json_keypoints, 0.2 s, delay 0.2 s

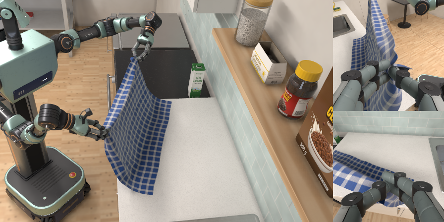R 689 -71 1224, 47 68 -56, 83 -56 0, 0, tips 0 0 144, 12 -2 145, -12 7 149. L 454 411 1223, 25 -83 -50, -97 -22 -10, 0, tips 0 8 147, 12 -5 148, -12 -4 148. Camera 1348 -701 2194, -38 62 -68, 80 59 9
{"right": {"points": [633.3, -152.4, 1291.8, 681.1, -64.9, 1224.2, 697.6, -76.2, 1224.3], "thumb": [0.0, 0.0, 144.2], "index": [11.5, -1.6, 145.2], "middle": [-11.5, 6.9, 148.9]}, "left": {"points": [424.3, 510.7, 1284.0, 444.0, 409.1, 1222.4, 463.4, 413.6, 1224.5], "thumb": [0.0, 8.4, 146.7], "index": [11.5, -5.2, 147.6], "middle": [-11.5, -4.3, 148.2]}}

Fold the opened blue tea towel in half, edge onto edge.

{"right": {"points": [603.2, -153.3, 1337.3, 652.7, -61.8, 1276.7, 669.3, -73.0, 1276.7], "thumb": [0.0, 12.4, 138.0], "index": [11.5, -9.8, 141.4], "middle": [-11.5, -10.3, 140.6]}, "left": {"points": [410.1, 526.8, 1332.5, 440.7, 425.8, 1274.4, 459.5, 431.5, 1278.0], "thumb": [0.0, -26.1, 123.8], "index": [11.5, 21.4, 132.0], "middle": [-11.5, 24.2, 131.3]}}
